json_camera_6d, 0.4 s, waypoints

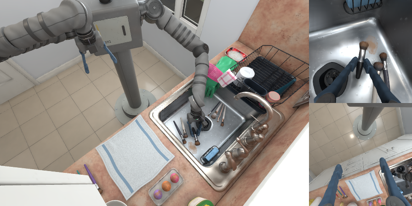R -258 -183 738, 2 46 89, 90 -39 18, 124. L 263 199 995, 10 84 54, -99 16 -6, 20. Camera 1745, -2 -46 -89
{"right": {"position": [-0.258, -0.183, 0.738], "rotation": [-0.426, -0.797, 0.429, 0.904, -0.388, 0.179], "gripper": 0.124}, "left": {"position": [0.263, 0.199, 0.995], "rotation": [0.136, 0.523, -0.841, -0.985, 0.160, -0.060], "gripper": 0.020}}

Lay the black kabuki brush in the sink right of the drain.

{"right": {"position": [-0.258, -0.183, 0.738], "rotation": [-0.426, -0.797, 0.428, 0.904, -0.388, 0.179], "gripper": 0.124}, "left": {"position": [0.263, 0.201, 0.999], "rotation": [0.137, 0.523, -0.842, -0.985, 0.159, -0.061], "gripper": 0.042}}
